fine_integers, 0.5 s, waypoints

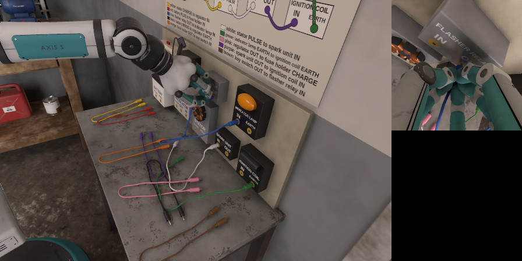R 674 -309 227, 69 -28 -67, -45 -89 -9, 6, tips 0 -11 145, 9 -3 144, 5 8 145, -7 12 145, -12 -5 146. Base. Camera 217 -711 553, 59 55 -59, 71 -70 5
67415,-30887,22744,26821,-6947,12301,640,0,-1050,14533,900,-305,14441,527,814,14492,-678,1155,14535,-1176,-515,14565,0,0,0

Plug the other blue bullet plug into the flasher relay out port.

68123,-31027,22544,26779,-7049,12308,0,0,-578,14259,249,-54,14089,75,95,14011,-162,206,14088,-149,-54,14016,2,7,2
